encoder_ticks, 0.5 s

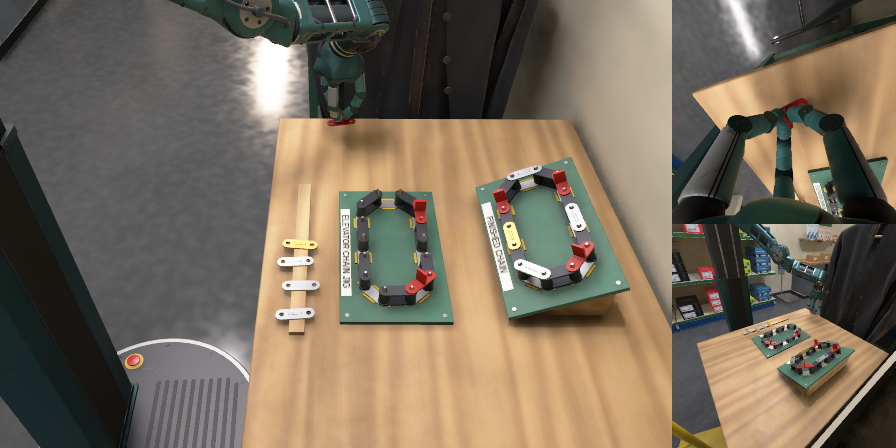R joints -35 47 29 40 -82 77, 460 349 51, 0 -1 -100, 64 -77 1, 2, tips 0 -7 152, 11 6 153, -7 4 152. Torso joints 805. Base. Camera 398 -681 752, 4 71 -70, 100 -5 1
1652,2579,2379,2503,1114,2928,2,0,-7,152,11,6,153,-7,4,152,805,0,0,2048

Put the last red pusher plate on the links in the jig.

1652,2564,2431,2500,1085,2952,0,0,1,148,0,0,147,2,-1,147,805,0,0,2048
